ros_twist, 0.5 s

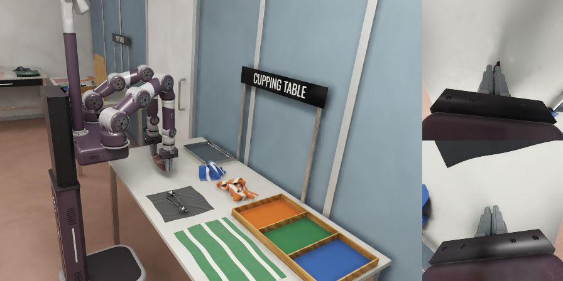R 379 -86 76, 0 0 -100, -100 5 0, 6. L 387 147 76, 0 0 -100, 100 -2 0, 6. Base. Camera -324 -1560 885, 52 78 -36, 84 -53 6

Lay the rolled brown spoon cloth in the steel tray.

right_twist: {linear: {x: 0.009, y: 0.000, z: 0.015}, angular: {x: 0.00, y: -0.01, z: 0.04}}
right_gripper: {position: 0.004}
left_twist: {linear: {x: -0.001, y: 0.002, z: 0.016}, angular: {x: 0.00, y: 0.00, z: 0.06}}
left_gripper: {position: 0.002}
cmd_vel: {linear: {x: 0.000, y: 0.000}, angular: {z: 0.000}}
